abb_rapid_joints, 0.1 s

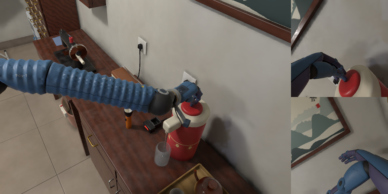R joints 76 18 -7 106 41 -88 87, 802 -171 1373, 44 87 -24, 90 -44 3, 116, tips 15 -27 139, 23 111 142, 6 111 142, -11 111 137. L joints -30 135 36 101 46 -41 91, 897 380 1132, 53 8 -84, -83 -13 -54, 0, tips 15 -35 144, 23 -50 142, 6 -50 142, -10 -51 137. Torso joints 255. Camera 387 22 1722, 43 57 -69, 82 -57 4
T_ROB_R: MoveAbsJ [76.4,17.5,-7.2,105.6,40.6,-87.6,87.1], vmax, fine, tool0;
T_ROB_R: g_MoveTo 116.2;
T_ROB_R: Set_thumb [15.0,-27.0,138.7];
T_ROB_R: Set_index [23.0,110.7,142.2];
T_ROB_R: Set_middle [6.1,110.9,142.1];
T_ROB_R: Set_ring [-10.6,111.5,137.5];
T_ROB_L: MoveAbsJ [-30.2,134.7,35.9,101.4,45.7,-41.2,90.9], vmax, fine, tool0;
T_ROB_L: g_MoveTo 0.4;
T_ROB_L: Set_thumb [14.8,-34.8,143.6];
T_ROB_L: Set_index [22.8,-50.1,141.9];
T_ROB_L: Set_middle [5.9,-50.2,141.8];
T_ROB_L: Set_ring [-10.3,-51.2,137.4];
Set_torso [255.4];

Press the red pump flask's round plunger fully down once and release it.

T_ROB_R: MoveAbsJ [76.5,17.5,-7.2,105.6,40.5,-87.6,87.1], vmax, fine, tool0;
T_ROB_L: MoveAbsJ [-31.0,134.5,36.0,101.6,44.6,-41.4,91.7], vmax, fine, tool0;
T_ROB_L: g_MoveTo 3.2;
T_ROB_L: Set_thumb [14.8,-30.9,143.6];
T_ROB_L: Set_index [22.9,-49.8,142.1];
T_ROB_L: Set_middle [6.3,-50.5,142.1];
T_ROB_L: Set_ring [-10.3,-51.7,137.4];
